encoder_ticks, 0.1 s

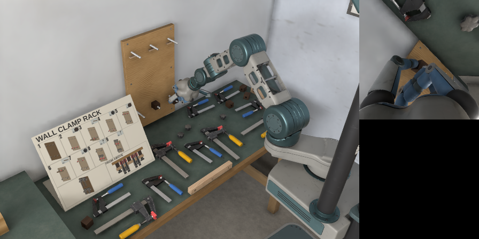R joints -34 35 46 95 -8 -1 -96, 786 134 128, 64 13 -76, -15 99 4, 24, tips 0 -16 157, -23 0 95, 0 26 163, 15 0 122. Torso joints 558. Base. Camera -412 940 1119, 65 -45 -61, -57 -82 0
1657,2445,2573,3126,1960,2036,959,24,0,-16,157,-23,0,95,0,26,163,15,0,122,558,0,0,2048

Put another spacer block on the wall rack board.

1662,2437,2581,3108,1962,2045,963,9,0,-13,155,-23,0,98,0,20,161,20,0,112,558,0,0,2048
